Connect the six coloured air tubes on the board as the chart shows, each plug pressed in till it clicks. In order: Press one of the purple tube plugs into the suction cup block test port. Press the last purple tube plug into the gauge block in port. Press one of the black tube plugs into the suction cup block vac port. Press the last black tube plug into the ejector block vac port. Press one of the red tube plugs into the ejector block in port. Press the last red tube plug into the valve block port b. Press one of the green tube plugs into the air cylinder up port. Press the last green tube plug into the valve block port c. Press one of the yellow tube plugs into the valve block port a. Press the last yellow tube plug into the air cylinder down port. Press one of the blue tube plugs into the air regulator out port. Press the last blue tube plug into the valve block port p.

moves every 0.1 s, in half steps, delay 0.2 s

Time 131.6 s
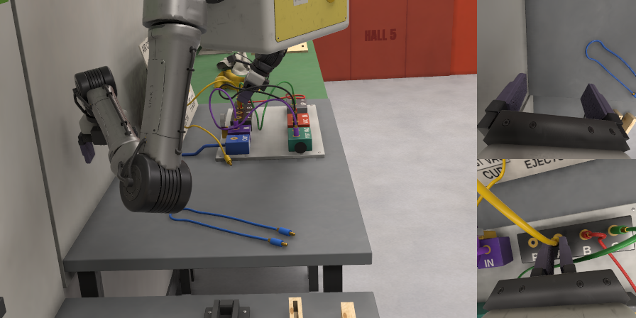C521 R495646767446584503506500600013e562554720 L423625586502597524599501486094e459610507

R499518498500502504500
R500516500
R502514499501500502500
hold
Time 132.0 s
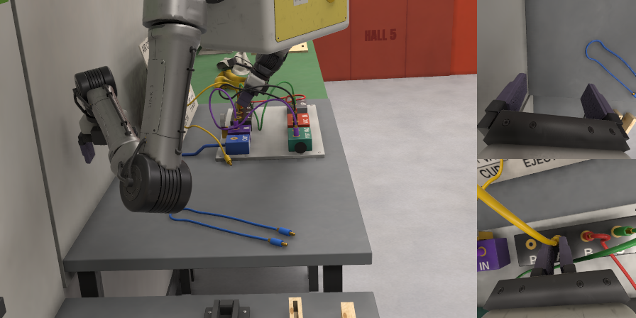C521 R495650767444583503506500600013e561558719 L423625586502597524599501486094e459610507

hold
R501504497
hold
R501506497
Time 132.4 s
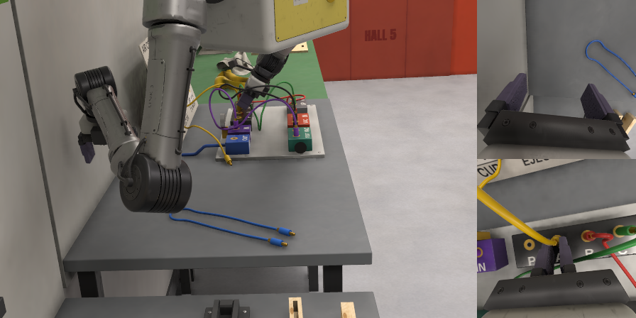C521 R495651767443582504506500600013e561558719 L423625586502597524599501486094e459610507

R502512495499500498500
R502518492498500496500
R502518492497498495500
R501516490498498492500
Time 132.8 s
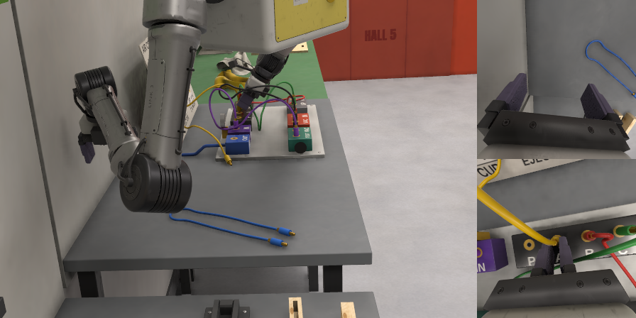C521 R495651767443582504506500600013e561559719 L423625586502597524599501486094e459610507

R500516491498498488500
R499516489498500488500
R503516489497500499500
R506518490500498512500
